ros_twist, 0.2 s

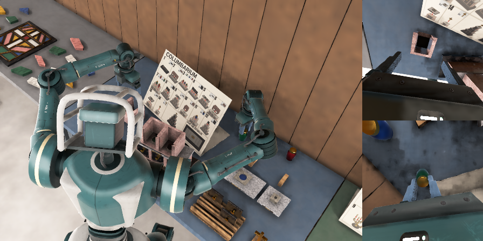R 525 -437 67, 0 1 -100, -71 71 1, 28. L 532 95 191, 1 0 -100, -51 -86 0, 104. Base. Camera -551 -299 1308, 65 9 -75, 19 -98 4

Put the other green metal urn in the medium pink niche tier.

right_twist: {linear: {x: -0.001, y: -0.013, z: 0.040}, angular: {x: 0.00, y: 0.00, z: 0.00}}
right_gripper: {position: 0.021}
left_twist: {linear: {x: 0.000, y: 0.000, z: 0.000}, angular: {x: 0.00, y: 0.00, z: 0.00}}
left_gripper: {position: 0.104}
cmd_vel: {linear: {x: 0.000, y: 0.000}, angular: {z: 0.00}}
